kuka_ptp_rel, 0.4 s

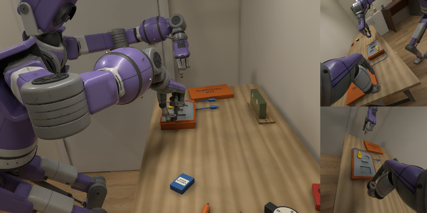R joints 137 73 -103 131 79 -52 23, 453 -178 81, -1 0 -100, 77 63 -1, 14, tips 15 27 124, 15 67 125, 7 45 63, -10 43 56. L joints 116 40 -70 65 114 -90 -73, 584 190 92, 0 0 -100, 15 99 0, 22, tips 16 -21 125, 15 -72 126, 7 -43 74, -10 -40 66. Torso joints 305. Base. Camera 307 -918 451, 14 90 -41, 97 -20 -11

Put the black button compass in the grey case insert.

R: PTP_REL {A1 -1.77, A2 -18.01, A3 1.46, A4 -5.67, A5 -9.82, A6 -3.60, A7 21.20}
R: GRIP(0.0)
L: PTP_REL {A1 -0.23, A2 -0.01, A3 -0.06, A4 -0.02, A5 -0.03, A6 0.15, A7 -0.12}
SET_torso({t1 1.8})
